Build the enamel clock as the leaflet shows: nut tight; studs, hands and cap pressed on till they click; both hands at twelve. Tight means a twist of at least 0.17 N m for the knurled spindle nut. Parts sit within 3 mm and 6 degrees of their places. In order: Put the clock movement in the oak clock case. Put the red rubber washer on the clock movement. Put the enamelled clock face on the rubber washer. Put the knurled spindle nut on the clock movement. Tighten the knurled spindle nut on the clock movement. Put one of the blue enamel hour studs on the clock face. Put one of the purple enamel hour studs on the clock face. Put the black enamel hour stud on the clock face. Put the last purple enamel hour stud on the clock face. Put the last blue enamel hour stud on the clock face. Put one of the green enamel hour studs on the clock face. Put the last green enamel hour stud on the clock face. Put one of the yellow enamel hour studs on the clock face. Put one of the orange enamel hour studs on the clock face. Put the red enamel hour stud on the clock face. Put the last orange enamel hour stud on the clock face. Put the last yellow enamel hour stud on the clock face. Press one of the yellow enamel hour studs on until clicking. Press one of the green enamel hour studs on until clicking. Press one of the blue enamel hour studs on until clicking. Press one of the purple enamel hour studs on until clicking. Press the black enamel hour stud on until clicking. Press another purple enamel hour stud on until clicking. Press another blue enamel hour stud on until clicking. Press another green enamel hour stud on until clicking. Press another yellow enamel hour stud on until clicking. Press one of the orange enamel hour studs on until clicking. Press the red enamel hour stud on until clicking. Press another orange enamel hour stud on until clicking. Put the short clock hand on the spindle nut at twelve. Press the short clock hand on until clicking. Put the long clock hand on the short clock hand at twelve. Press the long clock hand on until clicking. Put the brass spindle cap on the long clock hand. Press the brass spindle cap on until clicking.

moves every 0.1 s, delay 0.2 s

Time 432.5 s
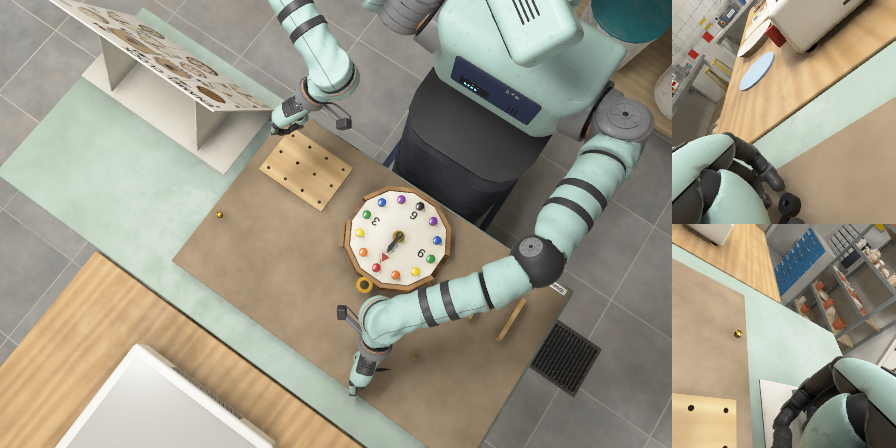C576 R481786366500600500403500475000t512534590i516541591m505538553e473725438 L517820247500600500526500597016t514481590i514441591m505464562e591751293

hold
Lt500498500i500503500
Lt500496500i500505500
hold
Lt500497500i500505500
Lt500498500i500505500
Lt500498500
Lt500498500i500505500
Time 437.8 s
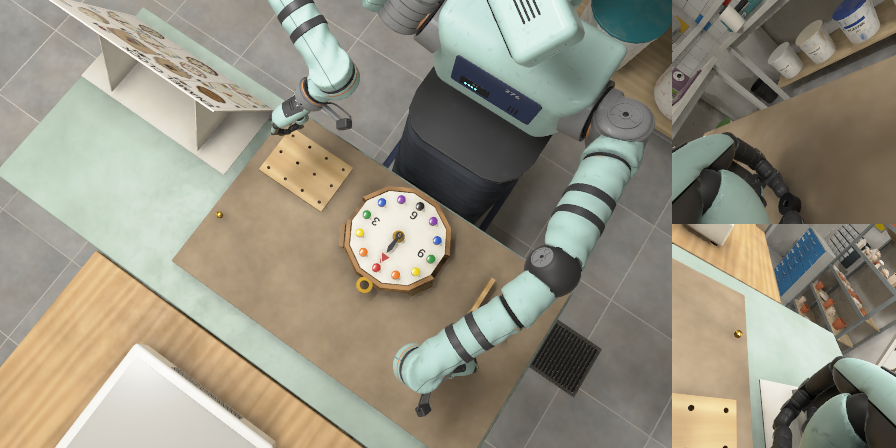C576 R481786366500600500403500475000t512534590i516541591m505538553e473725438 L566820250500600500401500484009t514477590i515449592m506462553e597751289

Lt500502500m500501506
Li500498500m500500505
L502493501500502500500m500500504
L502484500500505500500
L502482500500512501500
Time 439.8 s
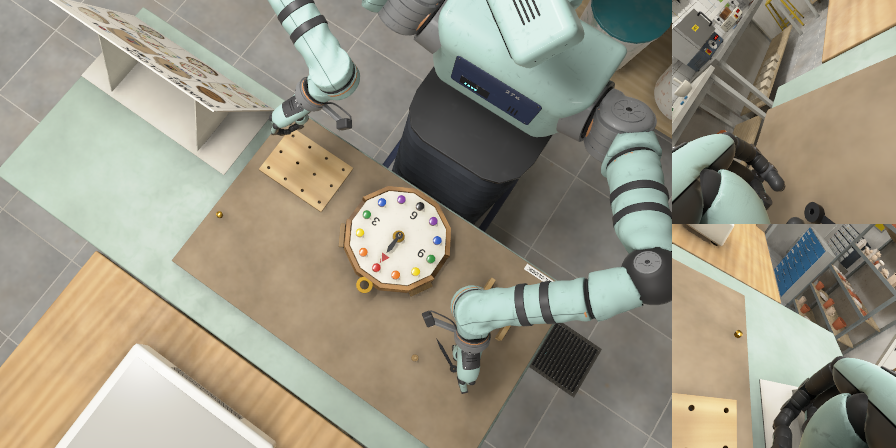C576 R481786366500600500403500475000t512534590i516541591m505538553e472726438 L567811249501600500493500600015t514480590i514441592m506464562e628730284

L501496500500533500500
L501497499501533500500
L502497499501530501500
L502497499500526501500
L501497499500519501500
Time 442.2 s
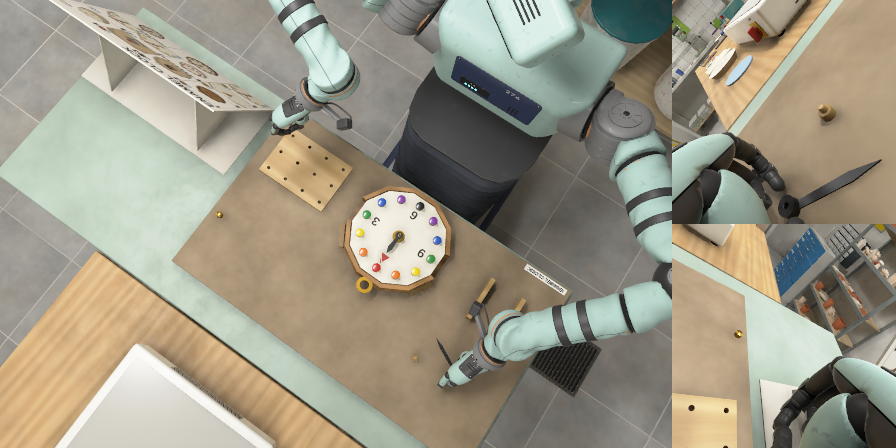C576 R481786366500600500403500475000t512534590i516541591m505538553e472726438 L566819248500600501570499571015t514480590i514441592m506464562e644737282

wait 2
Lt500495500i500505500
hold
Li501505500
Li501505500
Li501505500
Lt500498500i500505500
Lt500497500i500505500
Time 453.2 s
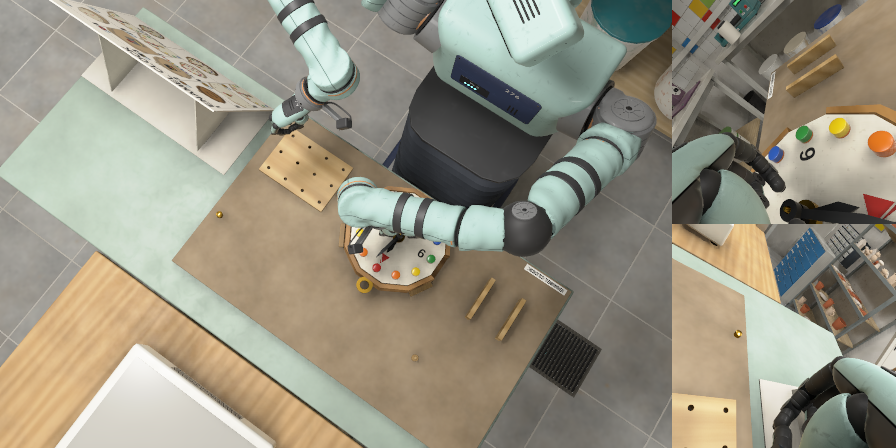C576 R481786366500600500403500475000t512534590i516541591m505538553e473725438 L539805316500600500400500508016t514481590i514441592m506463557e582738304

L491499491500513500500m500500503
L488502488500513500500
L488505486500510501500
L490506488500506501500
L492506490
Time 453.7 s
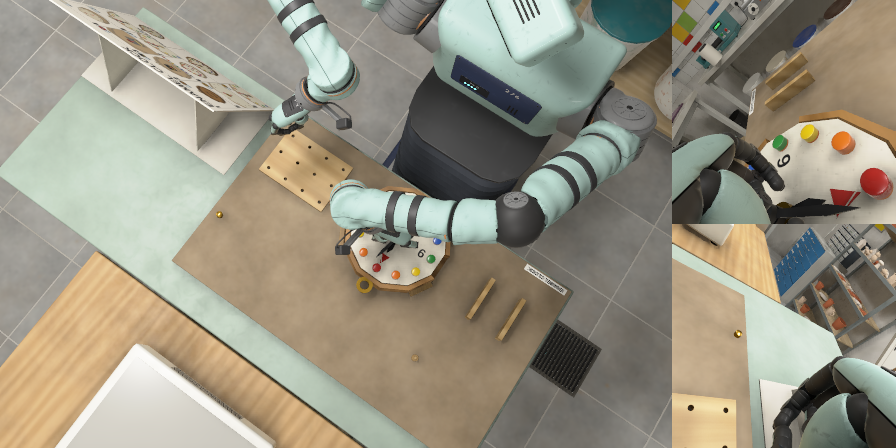C576 R481786366500600500403500475000t512534590i516541591m505538553e473725438 L534806312500600500403500523016t514480590i514441592m506463562e579737308

L497503494
L501500498
L503499499
hold
hold
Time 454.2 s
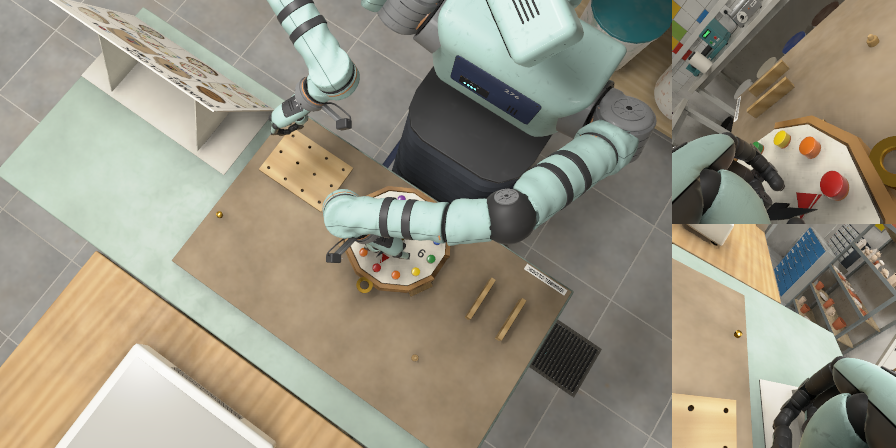C576 R481786366500600500403500475000t512534590i516541591m505538553e473725438 L531809308500600501404500526016t514480590i514441592m506463562e576739309

hold
L504498499
L507498498
L507498497
L506499497
L505499498
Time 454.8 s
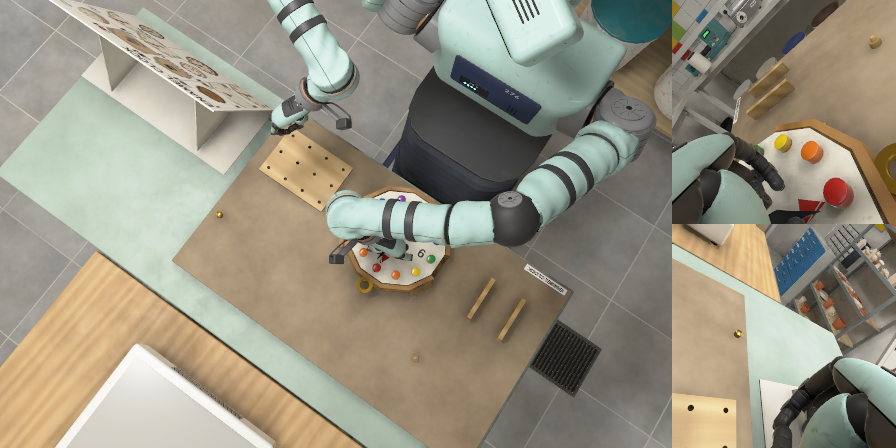C576 R481786366500600500403500475000t512534590i516541591m505538553e472725438 L533809307500600500404499526016t514480590i514441592m506463562e577739308

hold
hold
L502498501
L501496502
L500493504
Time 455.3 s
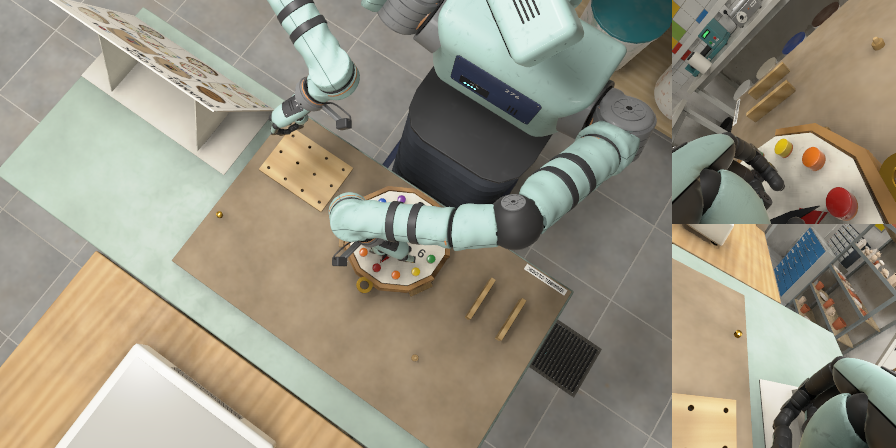C576 R481786366500600500403500475000t512534590i516541591m505538553e473725438 L534809306500600500404500526016t514480590i514441592m506463562e579738307

L502490508
L505489513
L508490516
L511492518
L512496516
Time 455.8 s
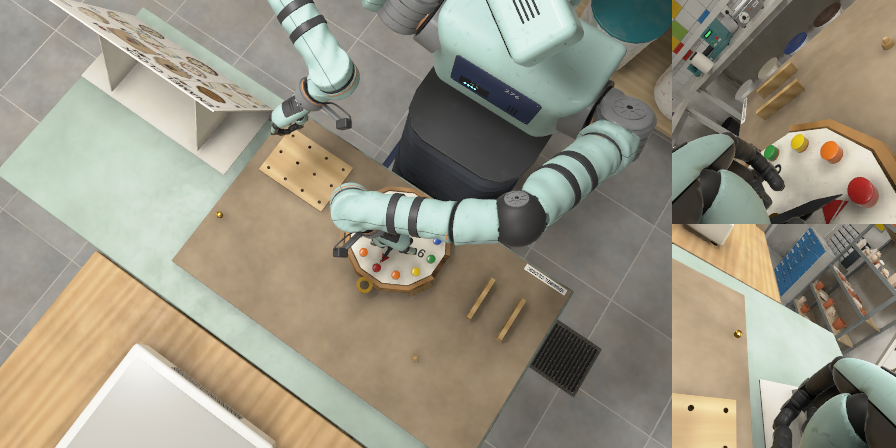C576 R481786366500600500403500475000t512534590i516541591m505538553e473725438 L534805311499600500404499526016t514480590i514441592m506463562e579736308

L511499512
L507499507
hold
hold
hold
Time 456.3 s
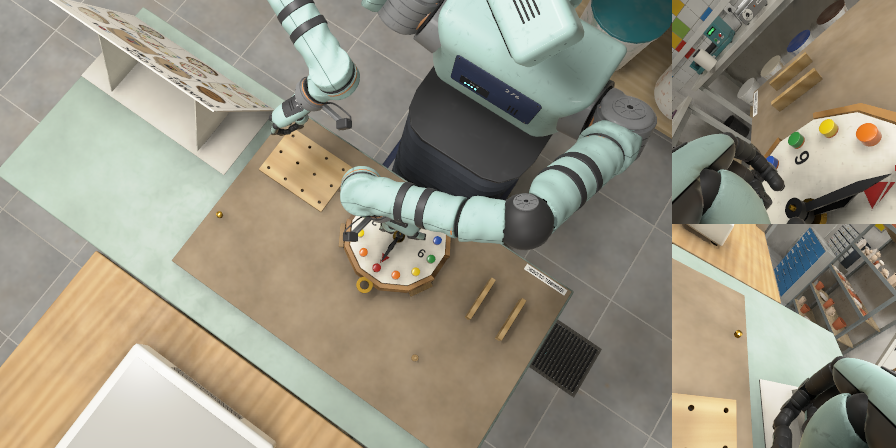C576 R481786366500600500403500475000t512534590i516541591m505538553e473725438 L538804317499600500404499526016t514480590i514441592m506463562e581734306

Lt500495500i500505500
hold
Li500505500
Li500505500
Lt500499500i500505500
Lt500498500i500505500
Lt500498500i500504500
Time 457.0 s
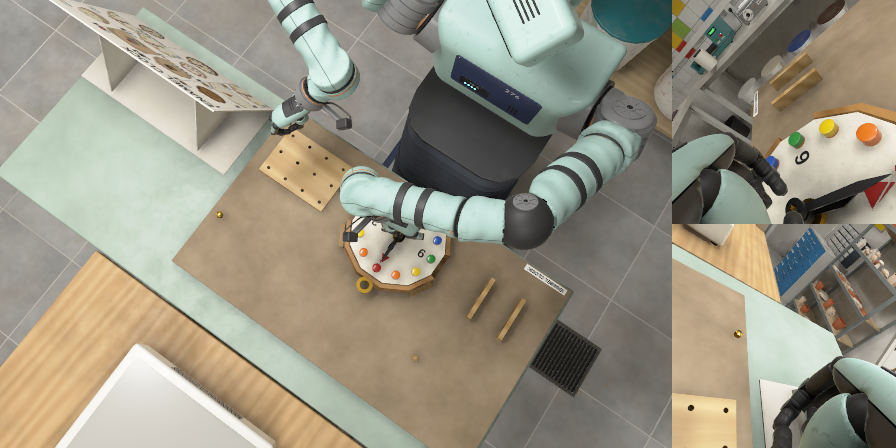C576 R481786366500600500403500475000t512534590i516541591m505538553e472725438 L538804317500600500404500526008t514476590i515446592m506463562e581734306

Lt500497500i500503500
Lt500497500
Lt500497500i500501500
Lt500496500
Lt500500499i500502499
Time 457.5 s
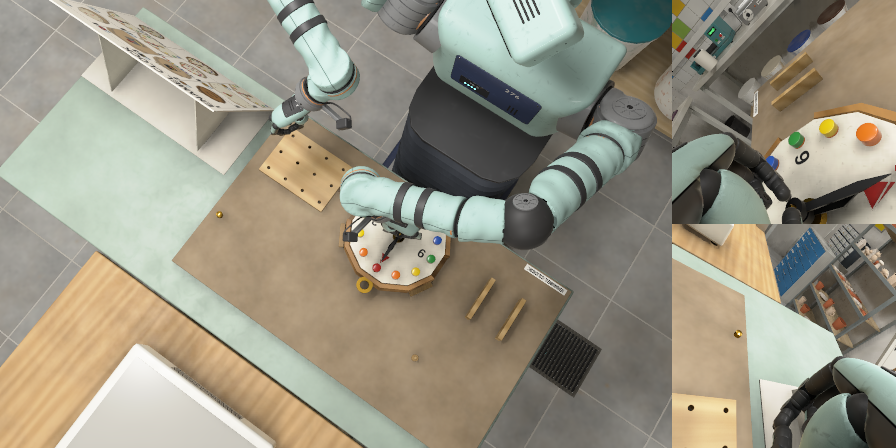C576 R481786366500600500403500475000t512534590i516541591m505538553e472725438 L538804317500600500404500526002t514473590i515452592m506463562e581734306

Lt501498499i501504498m500500498
Lt500501500i500501500m499500500
L502499501t500498499i500502499
L503499501500501500500t500499501i500498501e499504499
L503500501m500500501
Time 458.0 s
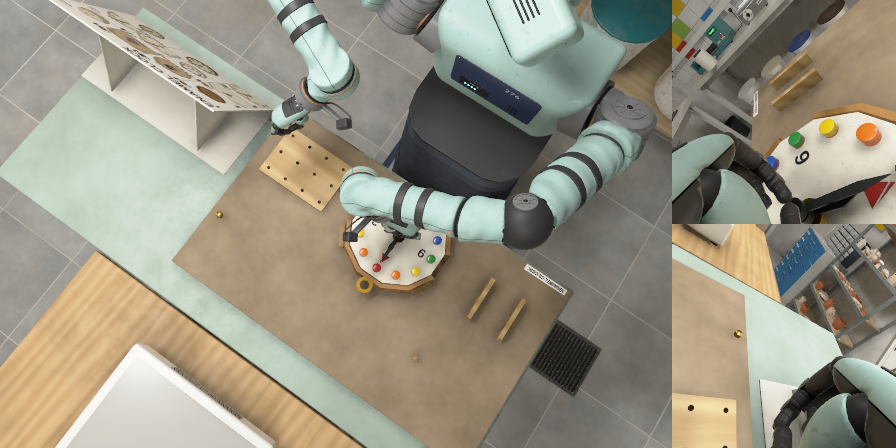C576 R481786366500600500403500475000t512534590i516541591m505538553e472725438 L538804317500600500404500526000t515470590i516454591m505463561e581734306

L502502501500500500500
L501503501
L501503501
L502502501
L502502501
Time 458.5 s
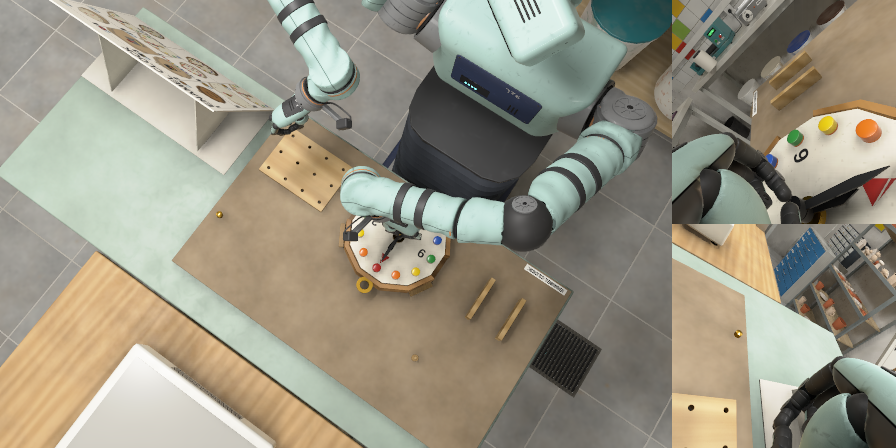C576 R481786366500600500403500475000t512534590i516541591m505538553e472725438 L539805317500600500404500527000t515469590i516453591m505463562e581735306

Li499499501
hold
Lt499499501
hold
Li499498502
Rt503504498i501497498m500500501 L503496500t499507501i498491502
Rt502497501i499505500m500499503 L504486499500501500500t499514502i497484501
R497501497500503500500t502489501i498514501m500500506 L514481493500508500500t499515501
R489506491500510500500t501487501i498516501m500499508 L530484483500518500500t500507500i499495499
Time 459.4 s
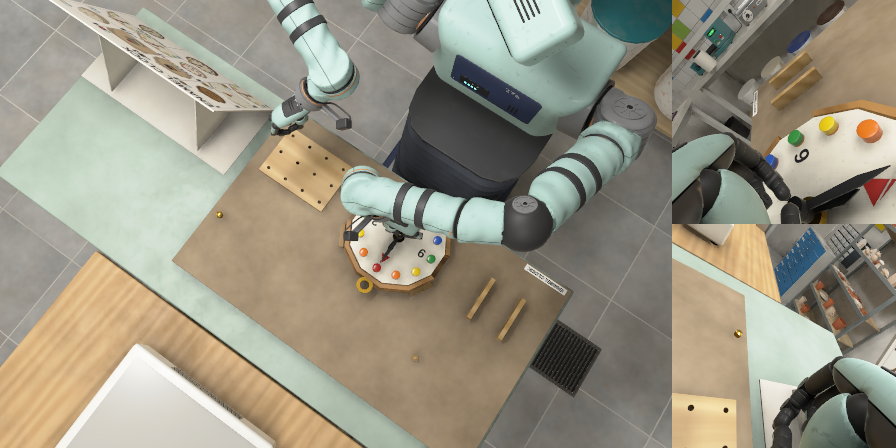C576 R481786366500600500403500475000t513534590i517541591m505537553e472725437 L539804317500600500404500527003t514471591i515448592m505463562e581735306

R480512482500518500500t500489500i498512500m500498504 L540488475500524500500t500501499i500501499
R472518472500526500500i499506500m500500504 L542489472500527500500
R466521468500530501500 L542489472500528499500
R465520467499531501500 L542490473500527499500e549481484
R465519468499532501500 L543489473500527499500e554484486
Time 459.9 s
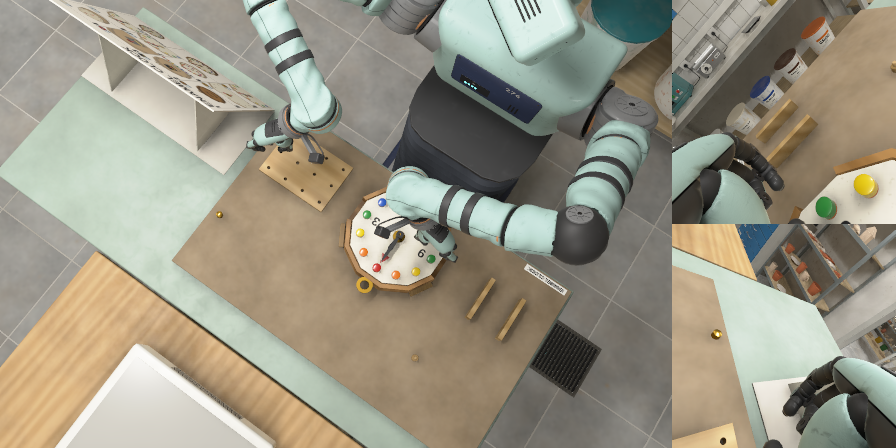C576 R470793356501600501400501507014t514521590i514558591m505536561e471725424 L556797306499600500421499562016t514481591i514441591m505463562e597723298

R465520468499531501500 L545489472500528499500e562486489
R466519468499531501500 L547489471500528499500
R466518469500531502500 L546490471499527499500
R470515474500527502500 L545491472499527500500
R479511482499520501500 L543491474500527500500
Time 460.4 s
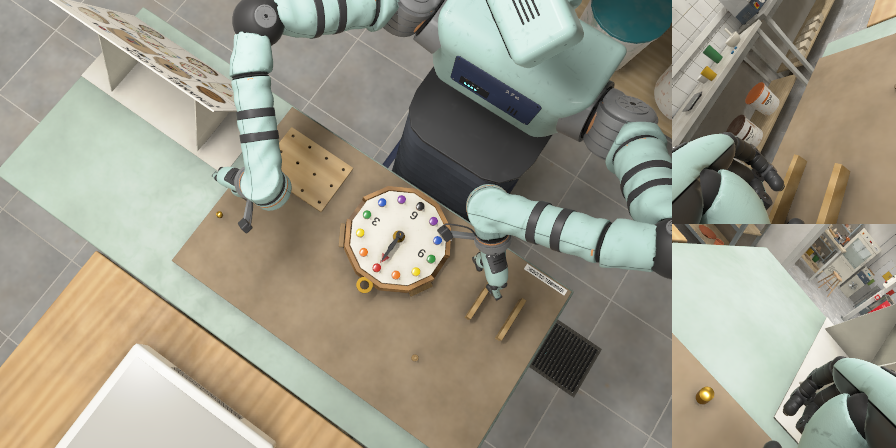C576 R450805338501600501422501562015t514520590i514559592m505537562e471734397 L580792290500600501464499593016t514480591i514441591m505463562e630714291

R488506490498512501500 L541491476500527499500
R495502497 L540491477499527499500
L536492479499523500500
R500499501500500501500 L527493482500516500500
L515495488500510499500
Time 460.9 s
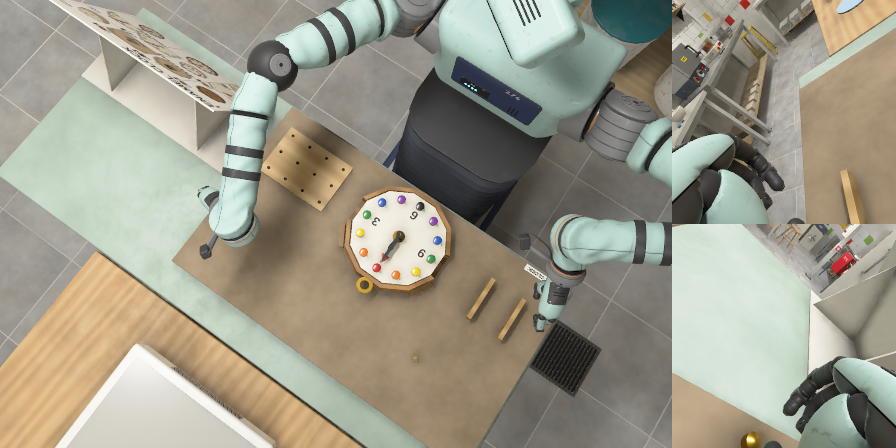C576 R442810331501600500441500580015t514520590i514559592m505537562e477744381 L602788276500600500514500599016t514480591i514441591m505463562e675723299

R499500501 L505498495
hold
L500498502499500500500
hold
hold
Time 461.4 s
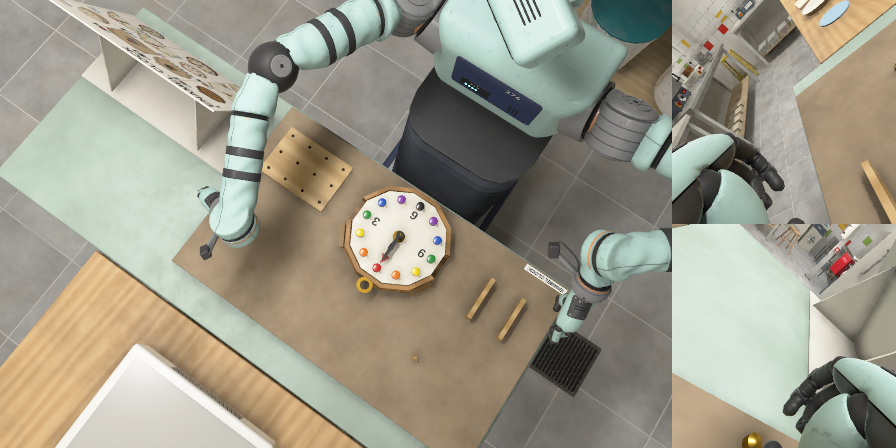C576 R442810331500600500441500580015t514520590i514559592m505537562e477744380 L608787271501600500527499596016t514480591i514441591m505463562e688732306

hold
hold
L499498502
L498498502
hold
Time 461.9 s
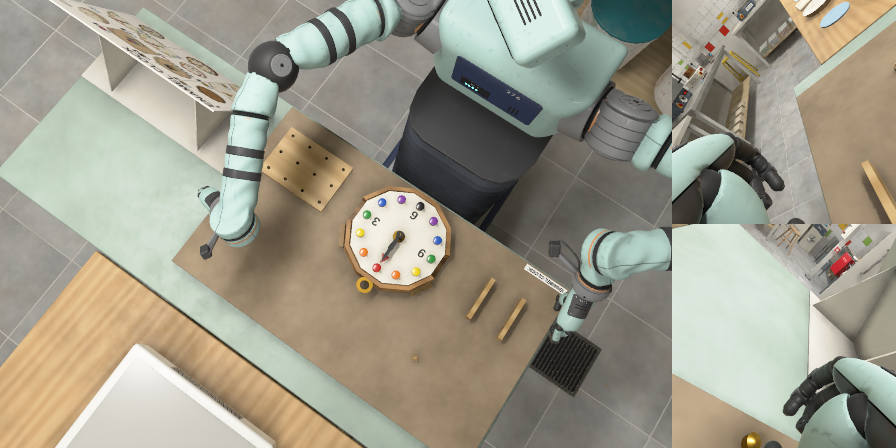C576 R442810331500600500441500580015t514520590i514559592m505537562e477744380 L608787271500600500527500596016t514480591i514441591m505463562e688732306

hold
hold
R500504501
R501511501
R502516501
R502517501
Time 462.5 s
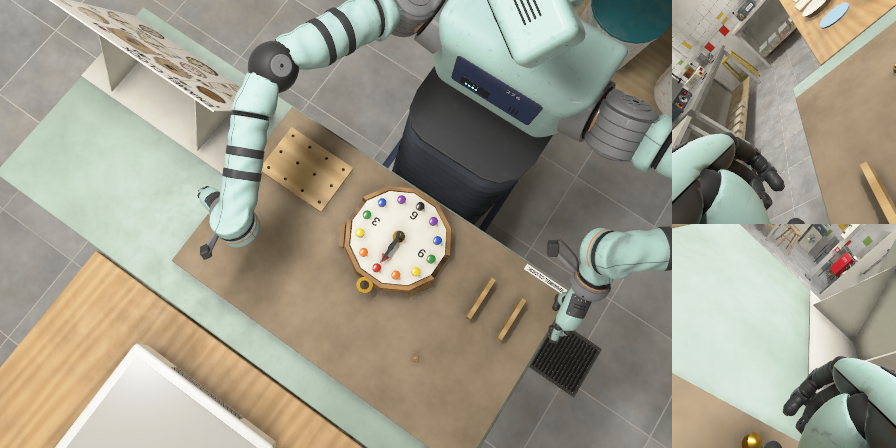C576 R442811331500600500441500580015t514520590i514559592m505537562e477745380 L608787272500600500527500596016t514480591i514441591m505463562e688732306

R502514502499500500500
R502509502
R501504502
hold
hold
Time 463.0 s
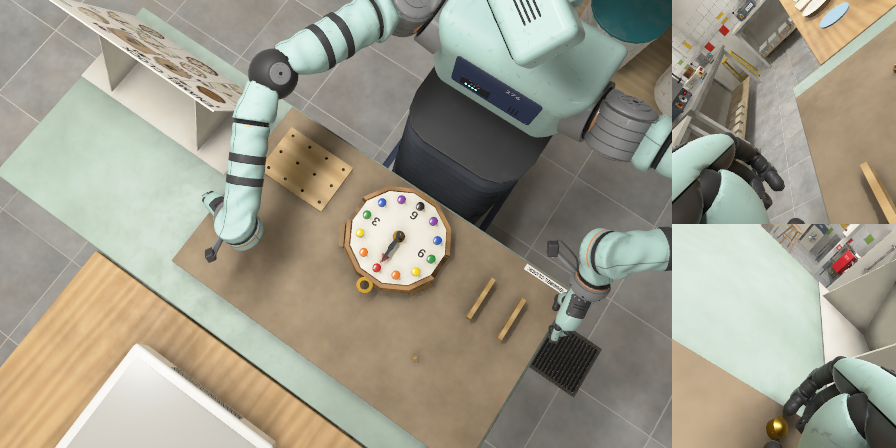C576 R443820331500600500441500581015t514520590i514559592m505537562e477750380 L608787272500600500527500596016t514480591i514441591m505463562e688732306

R500499501
R499499501
hold
R500499501
hold
R500499501
Rt500503500i500497500
Rt501505500i501495500
hold
Ri501495500
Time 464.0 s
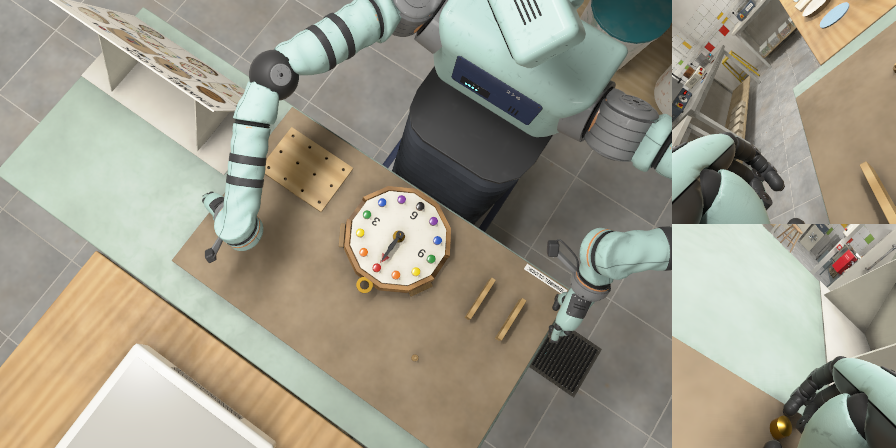C576 R442820331500600500441500581013t514521590i514558591m505537562e477750379 L608787272500600500527500596016t514480591i514441591m505463562e688732306

Ri500495500
Rt500501500i500495500
Rt500502500i500495500
Rt500503500i501495500
Rt500499500i500499500
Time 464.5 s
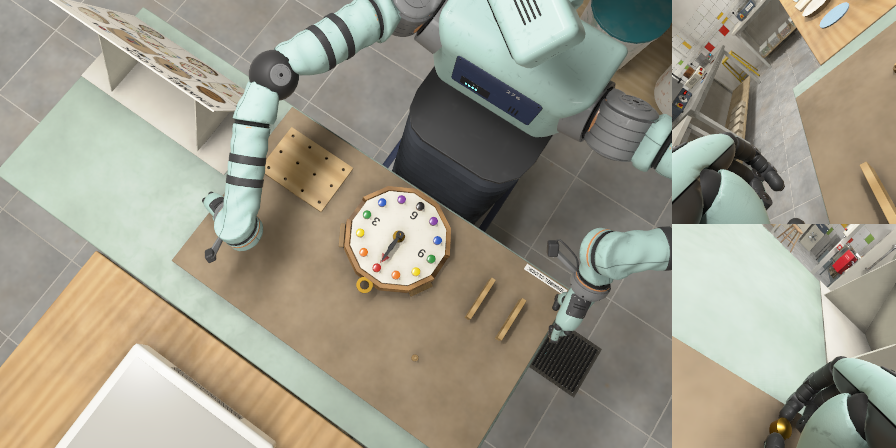C576 R442820331500600500441500581006t515526590i515551592m505537562e477750379 L608787272500600500527500596016t514480591i514441591m505463562e688732306

Rt500502498i501498498m500500499
Rt500504497i501496497m500500497
Rt501506497i501495497
Rt501506498i501494498m500500497
R501497501m500500497
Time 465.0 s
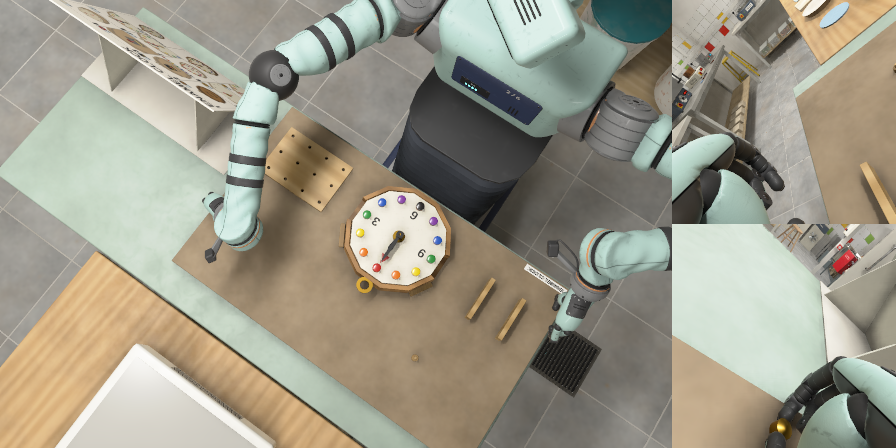C576 R442820331500600500441500580004t515526590i516549591m505537560e477750379 L608787271500600500527500596016t514480591i514441591m505463562e688732306

R504488501500499500500
R511480500500497500500m500500497
R527482499500492500500
R543487496500487500500
R552490494500485500500m500500498
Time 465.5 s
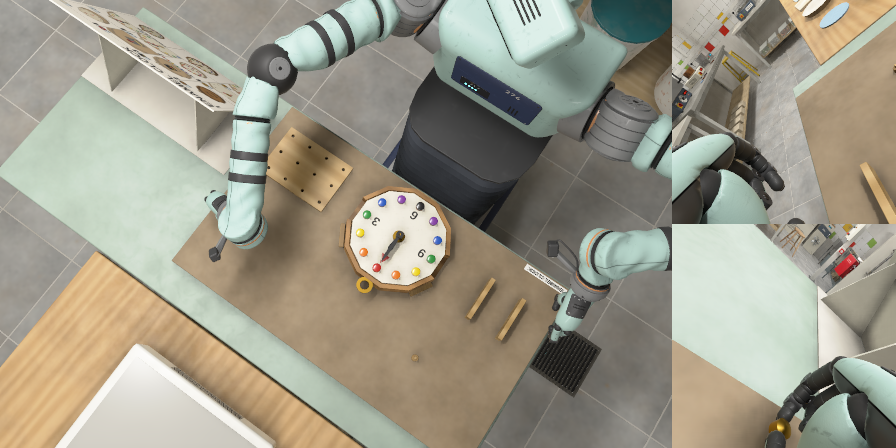C576 R446815330500600499438500578003t515527590i516549592m505537556e476747380 L608787272500600500527500596016t514480591i514441591m505463562e688732306

R555492493500484500500
R554492494501484499500
R553491495501484499500m500501498
R554490495500484499500e510493489
R555490495500484499500e512495486
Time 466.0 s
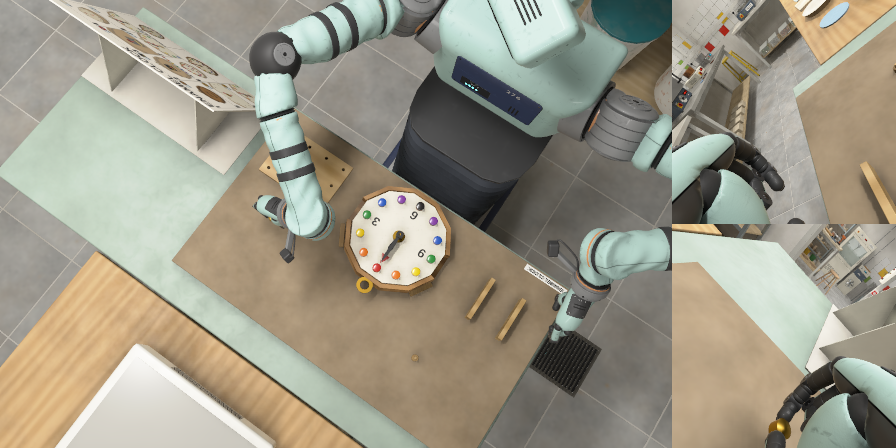C576 R477810326499600500416500554004t515527590i516549592m505537554e479736380 L608787271500600500527500596016t514480591i514441591m505463562e688732306

R555491494501484499500e516494482
R555491492501485499500e520495478
R554491491500484499500
R553492491500484499500
R551492493500484500500
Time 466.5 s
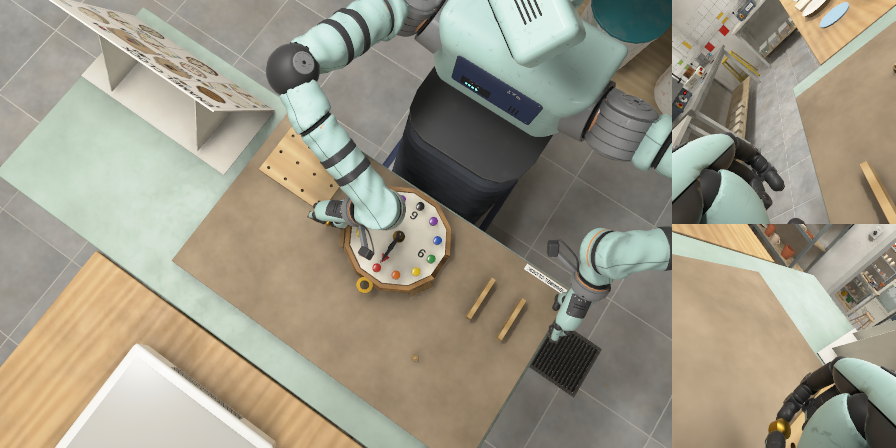C576 R507805322500600500404500526004t515527590i516549592m505538552e489733370 L608787271500600500527500596016t514480591i514441591m505463562e688732306

R551492493500484500500
R549491493500485499500
R546491494500486499500
R532497496500490499500e519502488
R518503499500495499500e508509492
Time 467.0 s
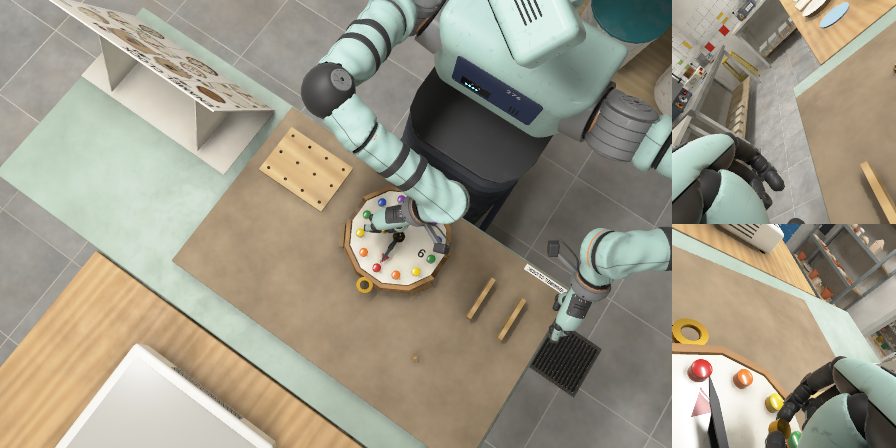C576 R534801318499600500400499497004t515527590i516549592m505538552e504729360 L608787271500600500527500596016t514480591i514441591m505463562e688732306

R506503501e503506496
Re500503499
R500499501
R500499501499499500500
hold
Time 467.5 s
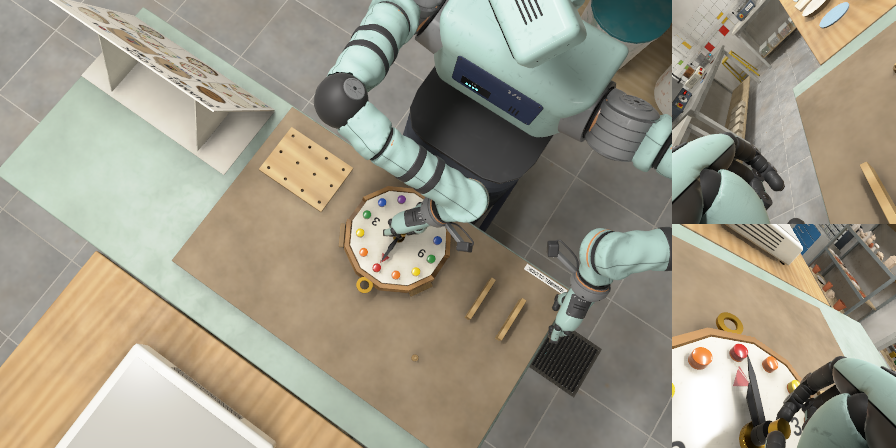C576 R539803317500600500400500493004t515527590i516549592m505538552e507731358 L608787271500600500527500596016t514480591i514441591m505463562e687731306

R500498502500500500500
hold
R499498501
R496499502
R495499502
R496498502
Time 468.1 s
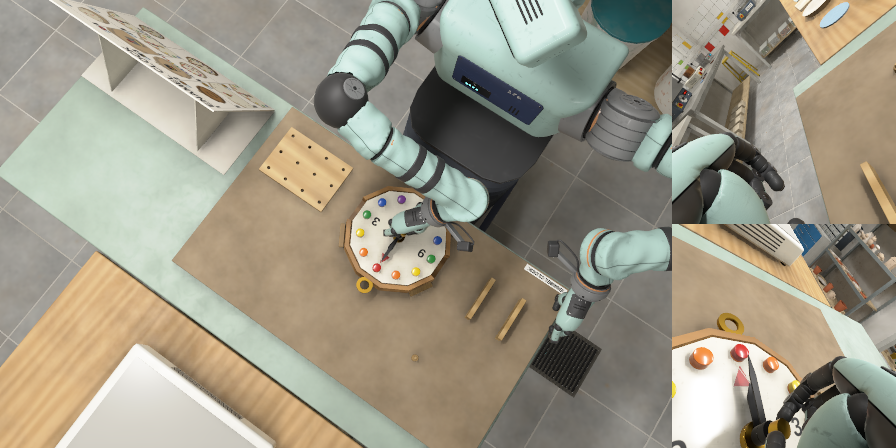C576 R539803317500600500400500492004t515527590i516549592m505538552e507731358 L608787271500600500527500596016t514480591i514441591m505463562e687731306

hold
hold
hold
R501501501
R501503501
R500502501
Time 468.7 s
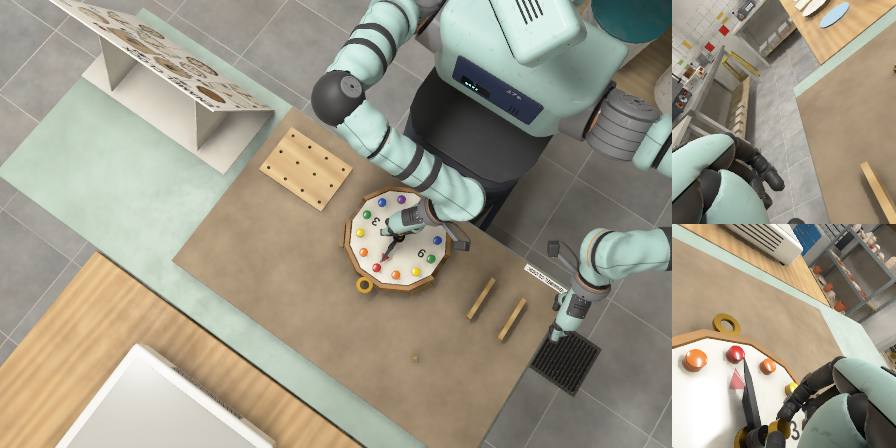C576 R538803317500600500400500492004t515527590i516549592m505538552e506731358 L608787271500600500527500596016t514480591i514441591m505463562e688731306

hold
R500500501
R501500502
hold
R500500502t501505499i500494496
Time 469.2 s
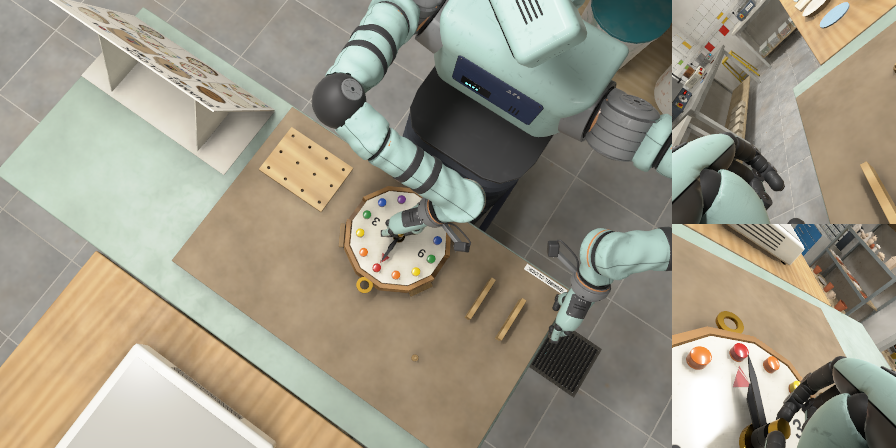C576 R538804317500600500400500492004t515527590i516549592m505538552e506732358 L608787272500600500527500596016t514480591i514441591m505463562e688731306

R499500502
hold
hold
R500499501 L500498502
hold
